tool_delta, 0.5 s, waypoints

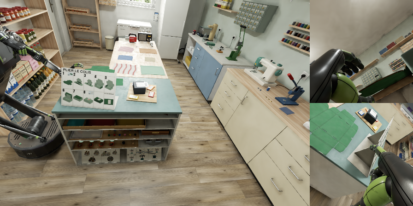R -906 529 1033, 0 100 0, 99 0 17, 89, tips 15 -12 123, 26 143 97, 6 40 64, -10 38 59, -21 37 54. L -721 828 1480, 96 20 17, -20 98 -4, 60, tips 15 -9 125, 21 -84 125, 4 -84 125, -12 -85 122, -27 -84 111. Base. Camera 1701, 8 63 77, 99 -12 0

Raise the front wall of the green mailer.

R500499500500500500499t500500500i500500500m500500500r500500500l501500500 L499499544500500500501t500500500i500500500m500500500r500500500l499497498 B500500500
